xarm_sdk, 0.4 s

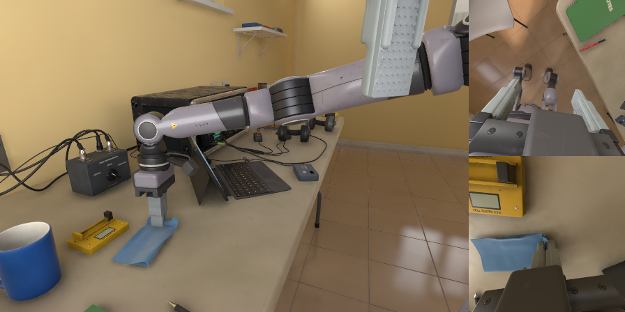R 521 -545 764, 4 6 -100, -50 -87 -8, 5. L 399 -57 1086, 0 0 -100, 0 -100 0, 94. Camera 538 13 1095, -32 -89 -33, -94 34 -2
right.set_servo_cartesian([520.5, -545.2, 763.7, -175.6, -0.3, -29.8])
right.set_gripper_position(44)
left.set_servo_cartesian([399.2, -56.6, 1086.4, 180.0, 0.0, 0.0])
left.set_gripper_position(850)

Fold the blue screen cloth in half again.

right.set_servo_cartesian([521.1, -543.6, 778.7, -175.7, -0.1, -29.9])
right.set_gripper_position(4)
left.set_servo_cartesian([399.5, -56.9, 1086.4, 180.0, 0.0, 0.0])
